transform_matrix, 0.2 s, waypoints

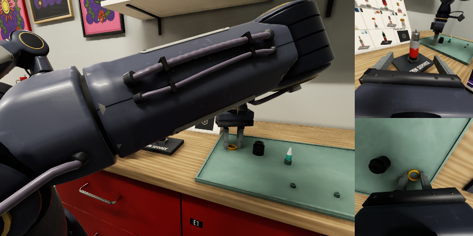R 597 -339 22, 0 0 -100, -42 91 0, 33. L 502 -61 64, 73 -68 -9, -68 -73 0, 110. Base. Camera 16 -403 288, 87 40 -29, 41 -91 -3
right matrix: -0.907 -0.421 0.001 0.597 -0.421 0.907 -0.001 -0.339 0.000 -0.001 -1.000 0.022; gripper: 0.033
left matrix: 0.066 -0.683 0.728 0.502 -0.067 -0.731 -0.680 -0.061 0.996 -0.003 -0.094 0.064; gripper: 0.110
base: 0.000 0.000 0.000

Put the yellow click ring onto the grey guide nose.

right matrix: -0.907 -0.422 -0.001 0.597 -0.422 0.907 0.001 -0.339 0.000 0.002 -1.000 0.022; gripper: 0.029
left matrix: 0.065 -0.683 0.728 0.502 -0.065 -0.731 -0.679 -0.061 0.996 -0.003 -0.092 0.064
